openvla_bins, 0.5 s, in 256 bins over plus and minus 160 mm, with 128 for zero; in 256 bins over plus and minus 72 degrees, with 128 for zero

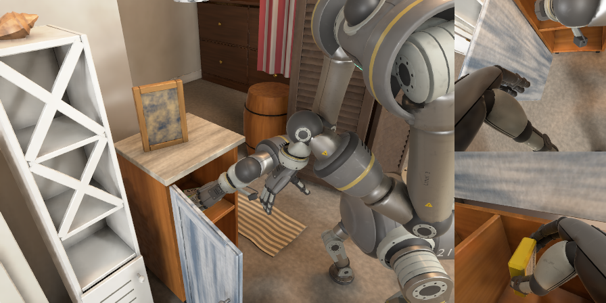R -79 164 997, -44 31 84, -70 47 -54, 45, tips 14 12 104, 19 70 105, 5 69 105, -9 35 47, -18 35 43. L 146 115 769, 42 77 49, 91 -37 -21, 81, tips 13 10 103, 18 -89 104, 3 -89 105, -11 -90 102, -24 -88 86. Camera 1115, -2 -85 -53

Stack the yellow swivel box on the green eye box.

104 129 195 127 146 145 94 128 128 128 128 128 128 128 128 128 128 128 128 128 128 128 128 128 128 128 128 128 255 128 128 128 128 128 128 128 128 128 128 128 128 128 128 128
